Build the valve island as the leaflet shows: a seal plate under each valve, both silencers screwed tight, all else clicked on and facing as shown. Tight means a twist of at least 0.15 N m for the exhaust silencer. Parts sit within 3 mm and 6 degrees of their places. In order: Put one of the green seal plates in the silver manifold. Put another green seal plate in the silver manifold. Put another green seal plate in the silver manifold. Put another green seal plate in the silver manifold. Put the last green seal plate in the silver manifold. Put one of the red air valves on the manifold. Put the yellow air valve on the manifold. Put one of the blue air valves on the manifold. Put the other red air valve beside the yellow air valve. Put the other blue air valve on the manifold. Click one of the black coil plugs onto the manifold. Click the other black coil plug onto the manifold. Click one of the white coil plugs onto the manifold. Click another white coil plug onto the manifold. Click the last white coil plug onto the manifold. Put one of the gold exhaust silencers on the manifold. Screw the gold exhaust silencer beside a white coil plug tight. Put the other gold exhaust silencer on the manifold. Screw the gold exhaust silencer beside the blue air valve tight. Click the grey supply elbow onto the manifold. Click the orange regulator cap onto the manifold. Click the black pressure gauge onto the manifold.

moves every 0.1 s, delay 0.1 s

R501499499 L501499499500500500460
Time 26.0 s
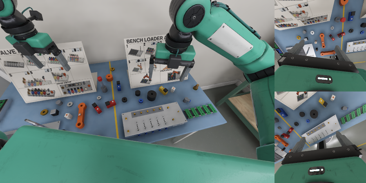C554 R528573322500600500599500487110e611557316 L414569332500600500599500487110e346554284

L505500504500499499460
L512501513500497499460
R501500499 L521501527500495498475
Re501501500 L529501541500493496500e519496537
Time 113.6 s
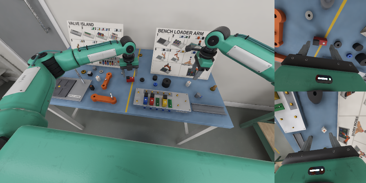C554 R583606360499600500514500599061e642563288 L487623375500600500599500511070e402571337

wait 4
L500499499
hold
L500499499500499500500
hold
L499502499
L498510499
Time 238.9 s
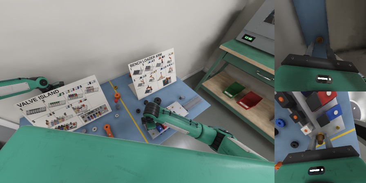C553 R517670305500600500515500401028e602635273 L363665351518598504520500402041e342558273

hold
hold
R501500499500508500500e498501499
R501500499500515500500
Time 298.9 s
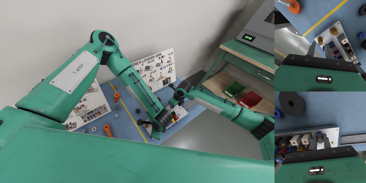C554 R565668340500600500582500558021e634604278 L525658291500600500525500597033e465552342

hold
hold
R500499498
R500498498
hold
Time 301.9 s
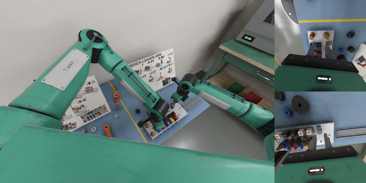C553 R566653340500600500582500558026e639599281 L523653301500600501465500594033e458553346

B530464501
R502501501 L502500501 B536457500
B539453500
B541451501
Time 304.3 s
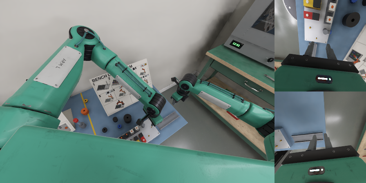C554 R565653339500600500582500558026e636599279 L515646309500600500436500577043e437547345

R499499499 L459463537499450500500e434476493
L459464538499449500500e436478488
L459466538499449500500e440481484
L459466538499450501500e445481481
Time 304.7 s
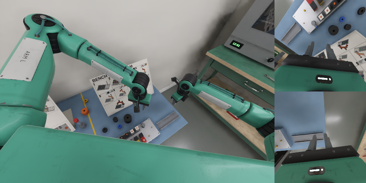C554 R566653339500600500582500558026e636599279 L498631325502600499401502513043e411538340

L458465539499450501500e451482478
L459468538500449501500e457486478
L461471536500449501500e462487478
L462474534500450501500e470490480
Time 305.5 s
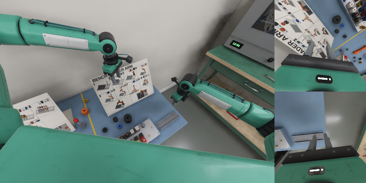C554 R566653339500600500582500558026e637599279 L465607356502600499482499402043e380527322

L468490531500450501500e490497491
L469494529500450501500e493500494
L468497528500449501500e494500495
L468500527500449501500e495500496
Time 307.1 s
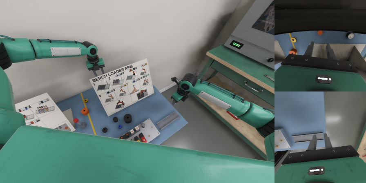C554 R566653339500600500582500558026e637598279 L427639392500600500593500537043e376546323

L498534500500496500500
L499536500500497500500
L499537500501498500500e513519510
L499533500501498500500
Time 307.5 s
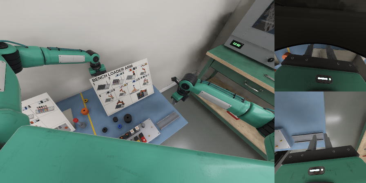C554 R566652339500600500582500558026e637598279 L427656392501600499590500543043e380555327

L498527500
L499518499
L500510499
L500503499
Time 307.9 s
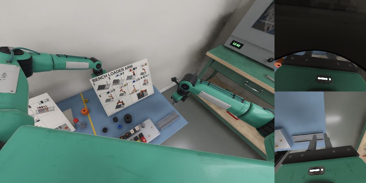C554 R566653339500600500582500558026e637598278 L426668392500600500590500544043e382561328

hold
hold
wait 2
L501499498
hold
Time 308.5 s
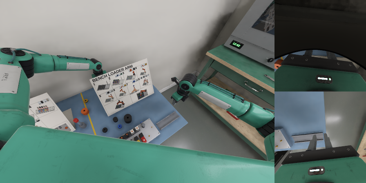C554 R566653339500600500582500558026e637599278 L426668392500600500590500544043e382561328

L501498499
hold
hold
L500506501
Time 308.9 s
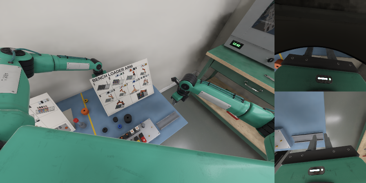C554 R566653339500600500582500558026e637598279 L426668393500600500590500544043e382561328

L500512503
L500515501
L501513500
L501510499
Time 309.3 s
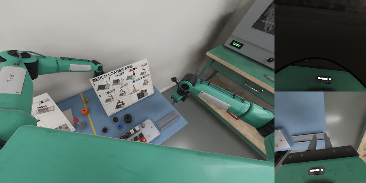C554 R566653339500600500582500558026e637598278 L426674393500600500590500544043e384565329

L501505499
hold
L500500499
L500499499500500500475
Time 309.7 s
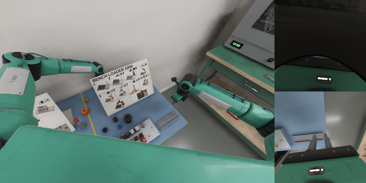C554 R566653339500600500582500558026e637598279 L426676394500600500590500544043e385566329

L500499500
L500499500
hold
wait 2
L500489499e501492501
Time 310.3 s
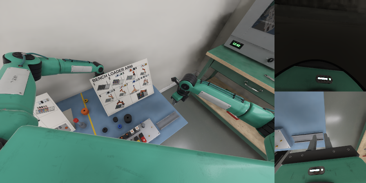C554 R566653339500600500582500558026e637599279 L426676394500600500590500544029e385566329

L500478499
L501470499
L502467498
L502464498
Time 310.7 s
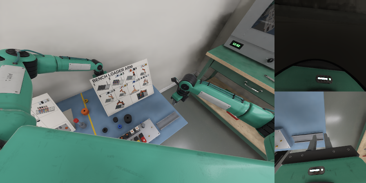C554 R566654339500600500582500558026e637599278 L426667394500600500590499544029e382560328

L502463497e494481497
Re499501502 L502462497e495480497
L503459496e494480495
L504456495e494482495
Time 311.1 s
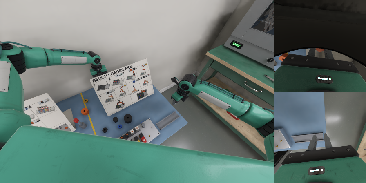C554 R566653339500600500582500558026e637598279 L427651393501600500590499544029e378550325

L507452493e494480494
L510446492500501500500e495476493
L512441490e496476493
L517439487499502499500e499474494
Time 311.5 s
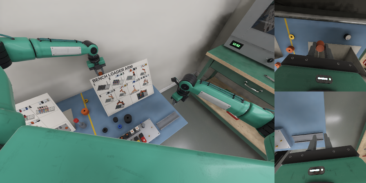C554 R566653339500600500582500558026e637598279 L431630390501600501590499543029e375540321

L522441483499502499500
L529447477499502499500
L536456471500502499500
L542471464500503500500
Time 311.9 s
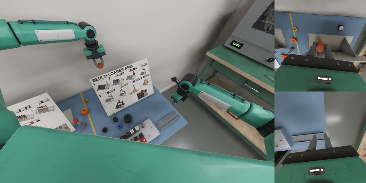C554 R566653339500600500582500558026e637598279 L441606383502600500591498541029e374531319

L546485458499503500500e514486507
L547500455e517489510
L546511454499502500500e520495514
L544521454499502500500e523500517
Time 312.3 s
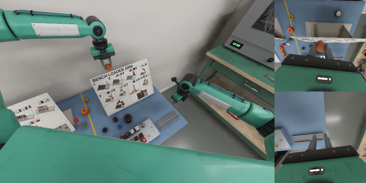C554 R566653339500600500582500558026e637598279 L460602365502600500592499538029e381526322

L542526455e526503519
L541529455499501500500e530505521
L540530456499502500500e536507523
L540533457e541511524
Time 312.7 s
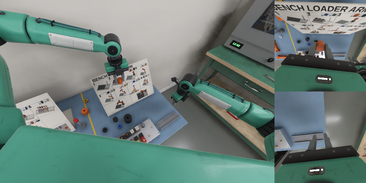C554 R566653339500600500582500558026e637598279 L478613347501600499593500536029e394527331

L541534459499501500500e547514524
L541535461500502500500e552517523
L542534462500502500500e555520521
L542535461e556523518
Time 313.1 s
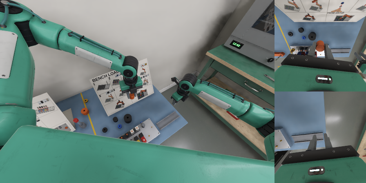C554 R566653339500600500582500558026e636598279 L496628330500600498594501534029e416534341

L541536460501502499500e560527513
L539537461e558531509
L537537463501502500500e557533505
L533538467501502500500e552533501
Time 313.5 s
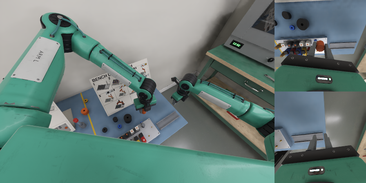C554 R566653339500600500582500558026e636598279 L513644313500600499595501532029e441546345

L528539471501502499500e545534498
L518535480
L509529488
L502519495
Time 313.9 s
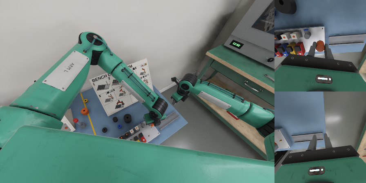C554 R565653339500600500582500558026e636598279 L524660303500600500596500529029e455559344

L499511498
hold
hold
hold
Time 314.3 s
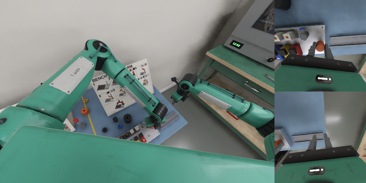C554 R566653339500600500582500558026e636598279 L524665302500600500596500529029e456562343

L499499500
hold
L497500499
L495500499
L496500499
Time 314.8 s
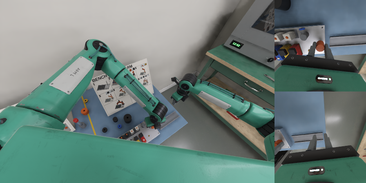C554 R566653339500600500582500558026e636598279 L524665302500600500596500529029e455562344

L498501499
L499502499
L499504499
L499505499
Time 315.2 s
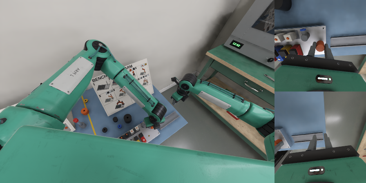C554 R566653339500600500582500558026e636598279 L523666303500600500596500529029e455563344

L499505499
L499505500
L500505500e503502499
L500505500
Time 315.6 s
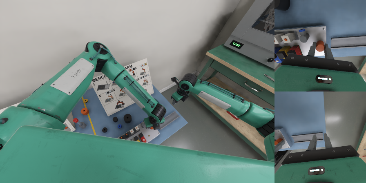C554 R566653339500600500582500558026e636598279 L523668303500600500596500529029e456564343

L500508500
L500509500
L500500500
hold
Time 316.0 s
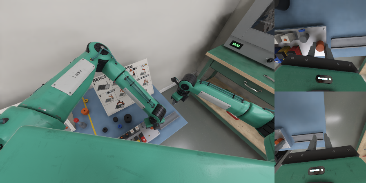C553 R566653340500600500582500558026e636599279 L524669303500600500596500529030e457564344

hold
L500499500
hold
hold
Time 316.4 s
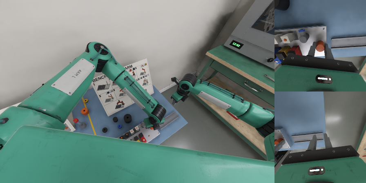C554 R566653339500600500582500558026e636599279 L523669302500600500596500529029e456564343

hold
L500498500
hold
hold
L500498500500500500514
L500499500500500500505
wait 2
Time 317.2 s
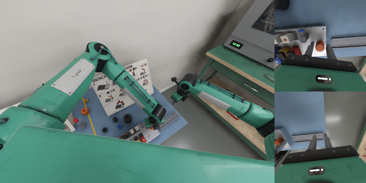C554 R566653339500600500582500558026e636598279 L523669303500600500596500529035e456564343

hold
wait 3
L499498499
hold
L499493499
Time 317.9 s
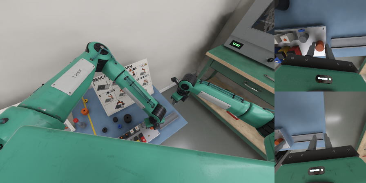C554 R566653339500600500582500558026e636599279 L523668303500600500596500529034e456564343

L499483499
L497472503500501500519e492478503
L493464508e486470504
L488460519500502499500e473468504
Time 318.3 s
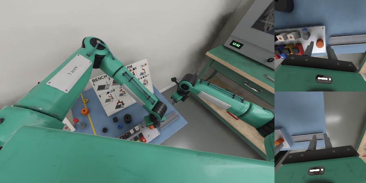C554 R565654339500600500582500558026e636599279 L522658304500600500596500528053e453556344

L481459532500504498500e460465503
L476460543500505498500e453467500
L475464547500505499500e450473498
L475466549500505499500e453477495
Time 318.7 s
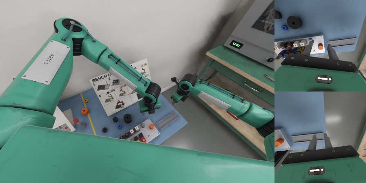C554 R566653339500600500582500558026e636598279 L514641321503600500598497522053e434541344

L475465550500506499500
L475465550500507499500
L475466551501508500500
L474467551501509500500
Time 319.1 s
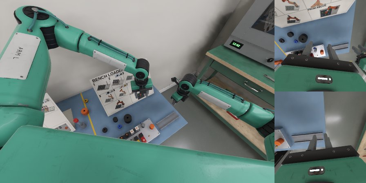C554 R566653339500600500582500558026e636599279 L503626343504600499599496512053e416534341

L475466551502510501500e476489491
L475466551502512501500e482489492
L476466550502514501500e485491493
L476469549503515501500e489495495
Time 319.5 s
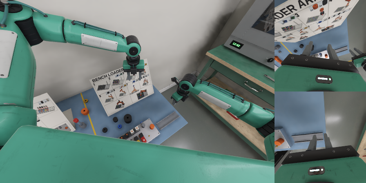C554 R566653339500600500582500558026e636599279 L493612365503600501600497494053e406530337

L475474549504517501500e492499497
L475482551504520500500e494505499
L475490554504524499500e496510501
L475501554505528498500
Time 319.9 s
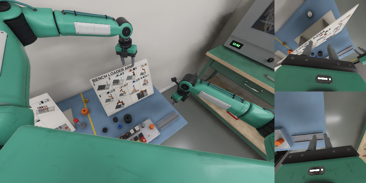C554 R566653339500600500582500558026e636599279 L482604388505600504594497466053e402531336

L476514551506530497500
L479531544506527497500
L485547534506522498500e505533507
L491558524505516499500e510536508
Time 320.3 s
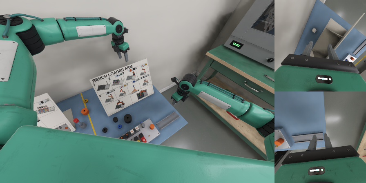C554 R566653339500600500582500558026e637599278 L474616407511599508574497432053e402543338

L495563516504511499500e511538507
L497565510503508499500e513538506
L497566505502506500500e514538504
L498565502501503500500e516539503
